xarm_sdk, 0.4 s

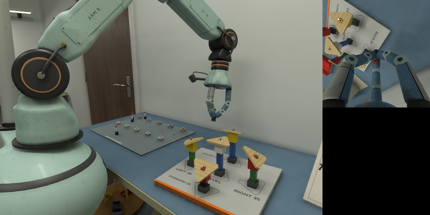R 458 -197 152, -27 -6 -96, 96 9 -28, 2, tips 0 -10 147, 8 5 146, -8 4 146. Base. Camera -153 -591 348, 66 72 -23, 73 -68 -4
arm.set_servo_cartesian([458.1, -197.4, 151.7, -164.0, 1.9, 96.0])
arm.set_gripper_position(14)
arm.move_thumb(0.0, -9.8, 146.8)
arm.move_index(7.6, 4.7, 146.0)
arm.move_middle(-7.8, 4.2, 146.4)
base.move(0.0, 0.0, 0.0)

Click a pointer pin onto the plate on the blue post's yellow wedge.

arm.set_servo_cartesian([442.0, -275.4, 168.6, -158.9, 2.1, 98.0])
arm.set_gripper_position(0)
arm.move_thumb(0.0, -6.5, 145.3)
arm.move_index(0.9, 2.2, 142.2)
arm.move_middle(-0.9, 1.1, 142.6)
